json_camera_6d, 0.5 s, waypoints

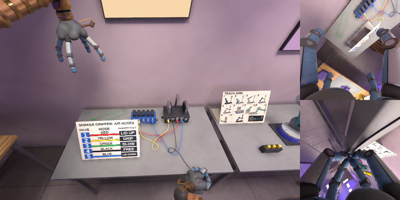R 365 492 849, 71 -1 70, 30 -90 -31, 9, tips 0 -19 177, 16 0 177, 0 10 174, -13 0 176. L -361 -220 670, 0 72 69, 100 -3 3, 195, tips 0 110 179, 110 0 179, 0 -110 179, -110 0 179. Base. Camera 964, 0 -72 -69
{"right": {"position": [0.365, 0.492, 0.849], "rotation": [-0.634, -0.431, 0.642, 0.298, -0.902, -0.312], "gripper": 0.009, "thumb": [0.000, -0.019, 0.177], "index": [0.016, 0.000, 0.177], "middle": [0.000, 0.010, 0.174], "ring": [-0.013, 0.000, 0.176]}, "left": {"position": [-0.361, -0.220, 0.670], "rotation": [-0.037, -0.692, 0.721, 0.999, -0.025, 0.027], "gripper": 0.195, "thumb": [0.000, 0.110, 0.179], "index": [0.110, 0.000, 0.179], "middle": [0.000, -0.110, 0.179], "ring": [-0.110, 0.000, 0.179]}, "base": [0.000, 0.000, 0.000]}

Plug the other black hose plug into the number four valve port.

{"right": {"position": [0.352, 0.467, 0.839], "rotation": [-0.752, -0.313, 0.580, 0.275, -0.949, -0.156], "gripper": 0.000, "thumb": [0.000, -0.002, 0.167], "index": [-0.002, -0.011, 0.166], "middle": [-0.005, 0.000, 0.168], "ring": [0.005, 0.000, 0.164]}, "left": {"position": [-0.362, -0.220, 0.670], "rotation": [-0.037, -0.693, 0.720, 0.999, -0.025, 0.027], "gripper": 0.195, "thumb": [0.000, 0.110, 0.179], "index": [0.110, 0.000, 0.179], "middle": [0.000, -0.110, 0.179], "ring": [-0.110, 0.000, 0.179]}, "base": [0.000, 0.000, 0.000]}
